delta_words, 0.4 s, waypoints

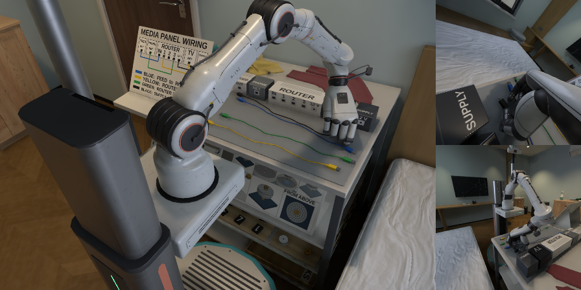R 387 788 926, 0 100 0, -4 0 -100, 9, tips 25 45 155, 25 88 157, 8 62 105, -15 57 94, -30 55 85. Base. Camera 797, -5 65 76, 100 8 0

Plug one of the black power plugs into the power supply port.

R right 5 away 6 cw 14 open 1t500500500i500500500m501500500r501500500l500500500 B500500499
